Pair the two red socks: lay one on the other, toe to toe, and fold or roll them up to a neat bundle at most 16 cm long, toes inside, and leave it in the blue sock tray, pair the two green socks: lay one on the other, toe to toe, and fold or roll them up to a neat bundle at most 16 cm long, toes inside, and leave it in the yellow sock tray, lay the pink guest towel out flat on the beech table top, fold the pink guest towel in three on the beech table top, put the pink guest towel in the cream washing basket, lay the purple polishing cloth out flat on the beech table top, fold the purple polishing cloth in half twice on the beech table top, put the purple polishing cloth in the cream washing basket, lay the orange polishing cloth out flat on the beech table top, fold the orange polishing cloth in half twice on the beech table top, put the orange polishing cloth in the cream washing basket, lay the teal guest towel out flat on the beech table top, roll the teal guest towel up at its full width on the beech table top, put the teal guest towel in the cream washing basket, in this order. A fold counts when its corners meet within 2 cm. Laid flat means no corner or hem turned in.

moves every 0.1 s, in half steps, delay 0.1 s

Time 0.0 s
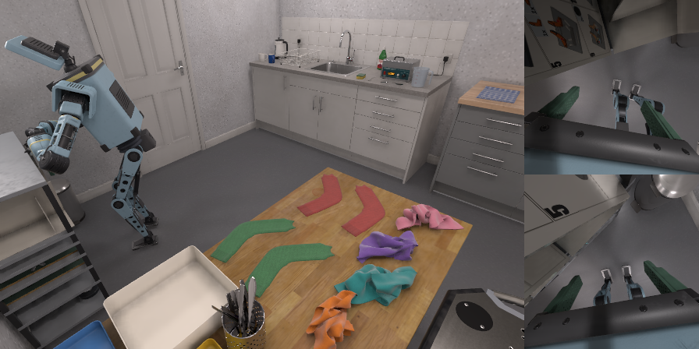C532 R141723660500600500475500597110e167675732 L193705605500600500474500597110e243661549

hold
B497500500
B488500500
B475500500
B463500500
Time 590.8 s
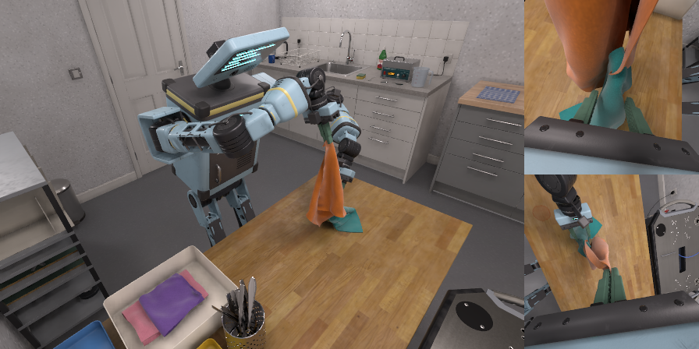C532 R553608466531594485565468432002e478583432 L566684487461579453426503567047e582616586

hold
L500500500500500500484
hold
hold
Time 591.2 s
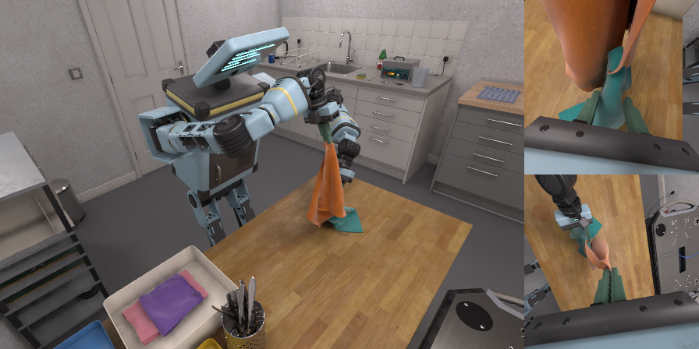C532 R553608466531594485565467432002e478583432 L565684487461579453426503567034e582617586

hold
L500500500500500500490
L500500500500500500490
L500500500500500500490
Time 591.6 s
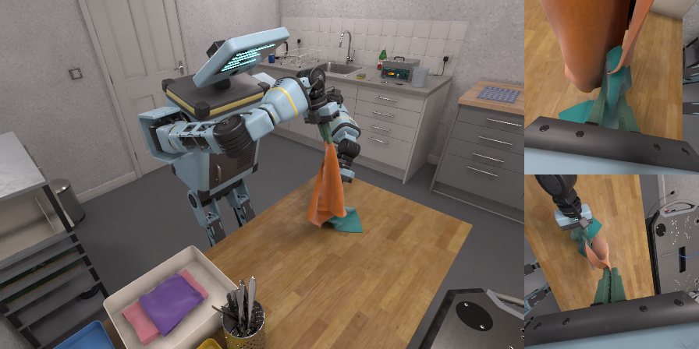C532 R553608466531594485565468432002e478583432 L565684487461579453426503567021e582617586

L500500500500500500490
L500500500500500500504
hold
L500500500500500500492
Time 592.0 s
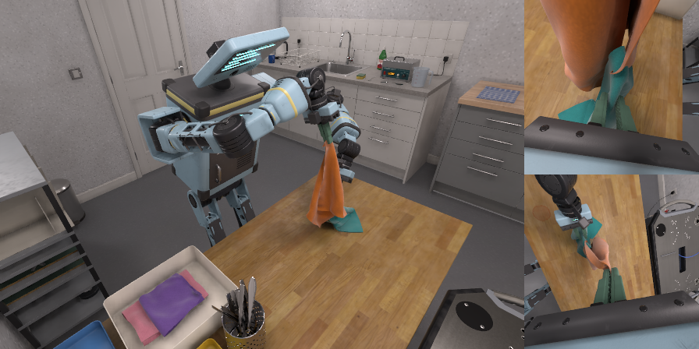C532 R553608466531594485565468432002e478583432 L565684487461579453426503567015e582617586

L500500500500500500492
L500500500500500500493
hold
hold
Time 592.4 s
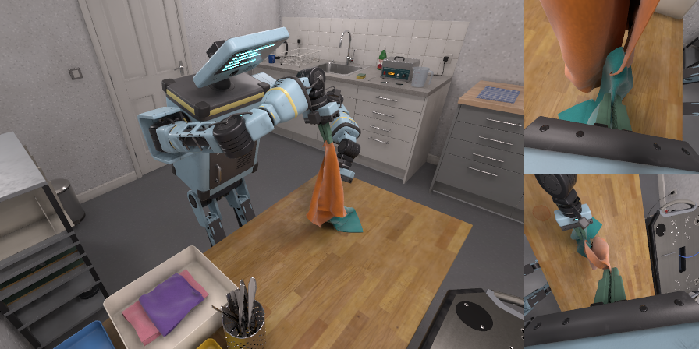C532 R553608466531594485565468432002e478583432 L565684487461579453426503567005e582617586

hold
hold
L500500500500500500490
hold
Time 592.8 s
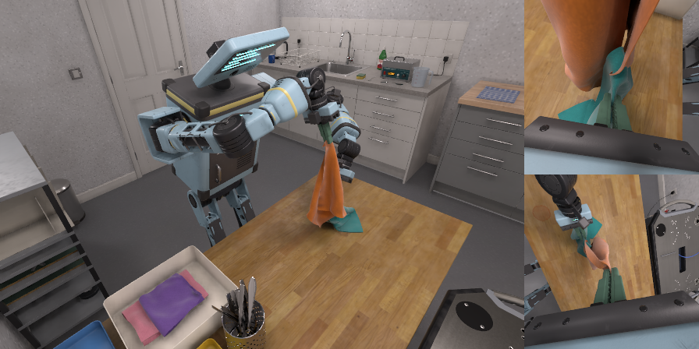C532 R553608466531594485565468432002e478583432 L565684487461579453426503567004e582617586

hold
hold
hold
hold
R494498487498500499500 L505488499501500494500e503484499
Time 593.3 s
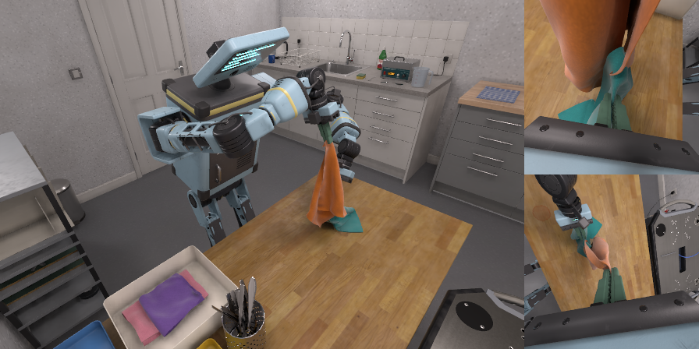C532 R553608466531594485565468432002e478583432 L565684487461579453426503567004e582617586

R485498473497500498500 L510476499501498487500
R480496463 L512468495502496485500
R479498460498500499500 L512468495504498486500
R480498458496502500500 L516460493502498485500
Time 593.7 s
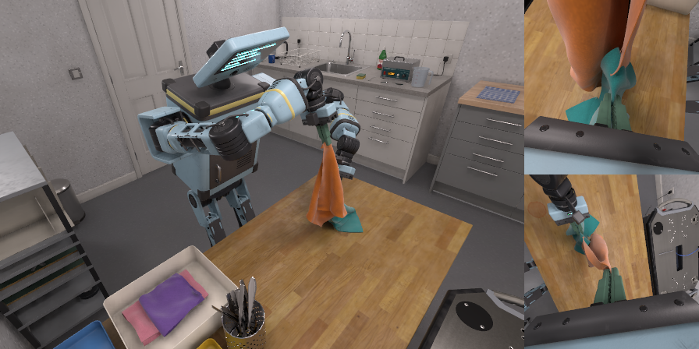C532 R551608462532593484565466432002e475584428 L567680486467582453425508566004e582613586

R479500456496502500500 L516456493502498485500
R475502451497500498500e465500464 L515454490502498485500
R472504445497500498500 L515452486502498485500
R471506439 L517450482502496485500
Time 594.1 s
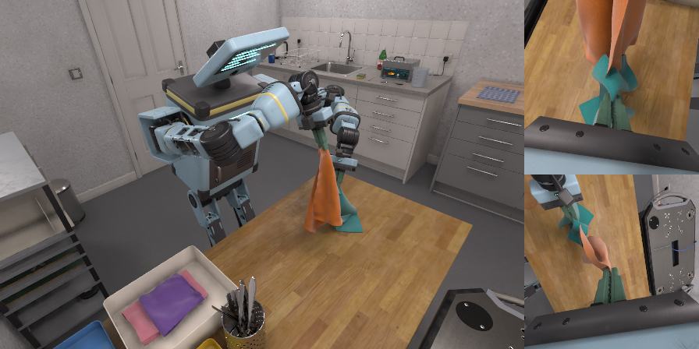C532 R546608452533593481564463433002e469584421 L570671485477586454425515565004e583609586

R473508438496500500500 L520448481502496485500e505470484
R476512438 L521450480502498485500
R475514435496502500500 L521448475502498485500
R474516434497502498500 L521450471502498485500
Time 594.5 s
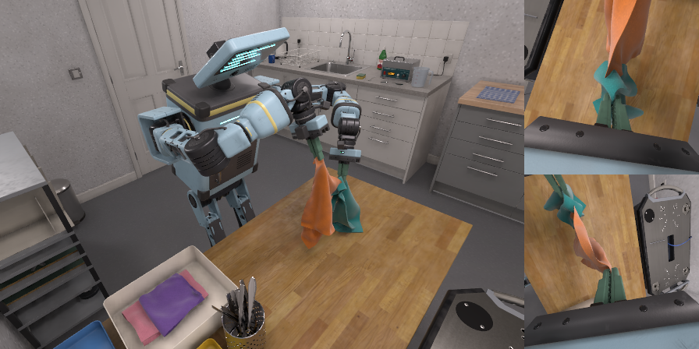C532 R540610439533592479564461434002e460586414 L575660481488589455426522564004e584603582

R472518433497500498500 L521450468502498485500
R474522434497500498500 L518452464502498485500
R476524433 L518452462502496485500
R480528435496500500500e457514478 L516456461502496485500
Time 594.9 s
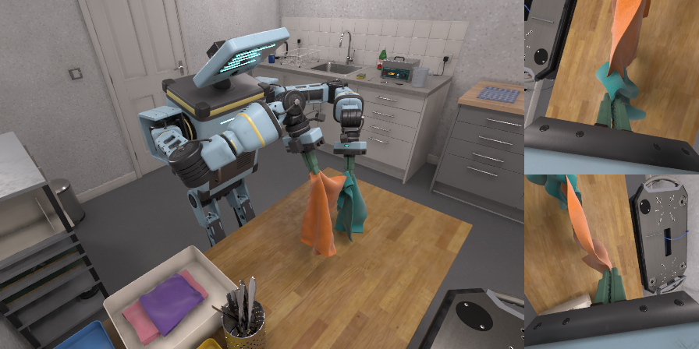C532 R535614425534591476563459434002e451591407 L579649474498590457428528563004e585598575

R482528439496500500500 L516458461502498485500e497468457
R484526444497502498500 L514460460502498485500
R486526448497502498500 L514464460500498484500
R490530450497500498500 L513472461502498485500
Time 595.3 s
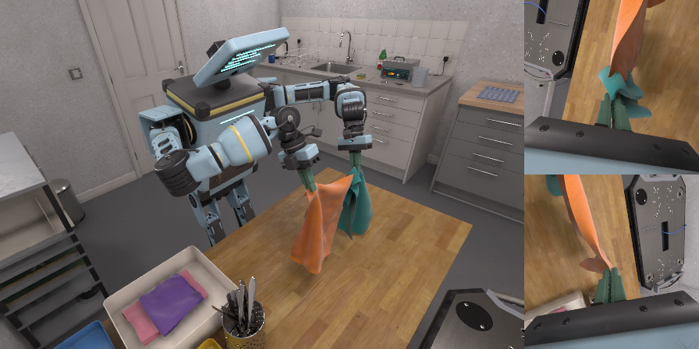C532 R531619413535590474563457435002e442594403 L582641467507591458429534562004e584592565

R491528451497500498500 L512474463502496485500
R494526459497500498500 L510478467502496485500
R498526464496500500500 L507482467500498484500
R503524471496500500500 L507484472500498484500
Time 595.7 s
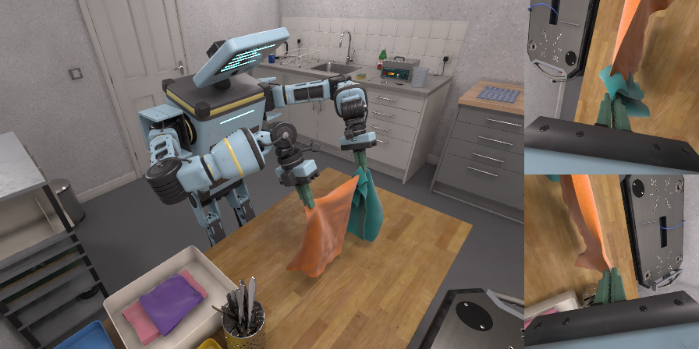C532 R529626401536589472562455436002e437598401 L585635458519590461432541561004e583588556

R504524477497502498500 L507488476502498485500
R504514486 L504492486
R500506496498500499500 L500496496500500496500
hold
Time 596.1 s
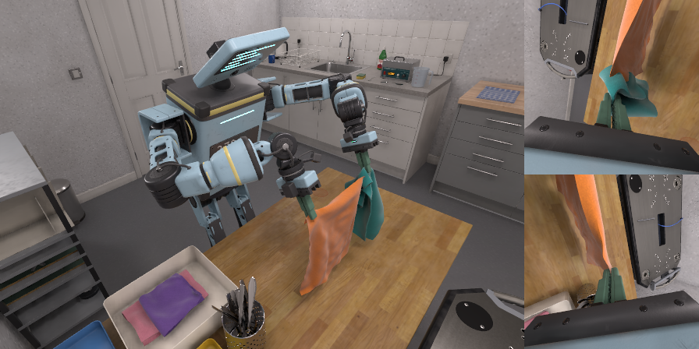C532 R529630396536588470561453437002e436600400 L586632453527588462436546561004e581586550

hold
hold
hold
hold
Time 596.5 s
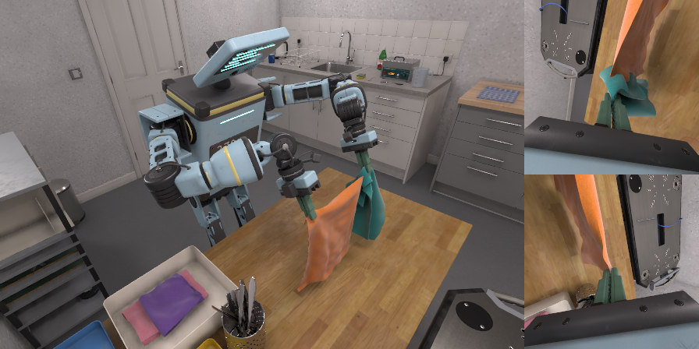C532 R529630396536588469562452437002e436600400 L586632453528588462436546561004e581586550

hold
hold
hold
hold
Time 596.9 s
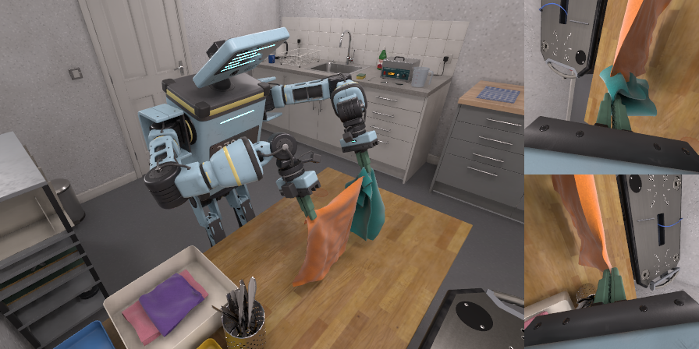C532 R529630396536588469562453437002e436600400 L586632453528588462436546561004e581586550

hold
hold
hold
hold
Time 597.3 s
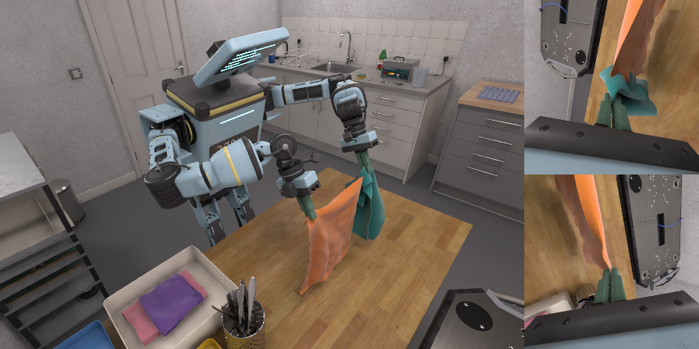C532 R529630396536588469562453437002e436600400 L586632453528588462436546561004e581586550

hold
hold
hold
hold
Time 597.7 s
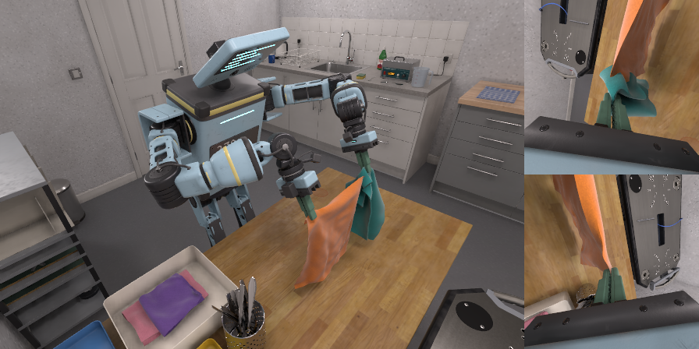C532 R529630396536588469562453437002e436600400 L586632453528588462436546561004e581586550

hold
hold
hold
hold
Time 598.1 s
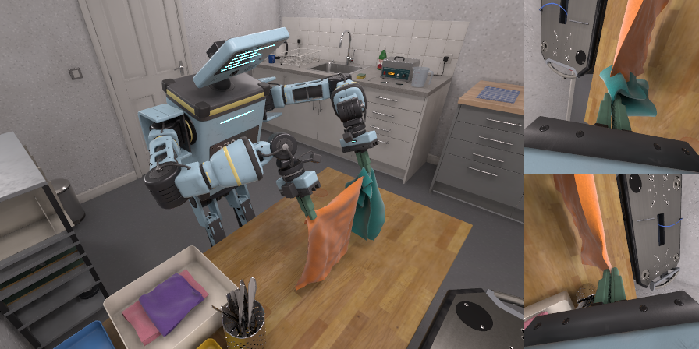C532 R529630396536588469562453437002e436600400 L586632453528588462436546561004e581586550

hold
hold
hold
hold
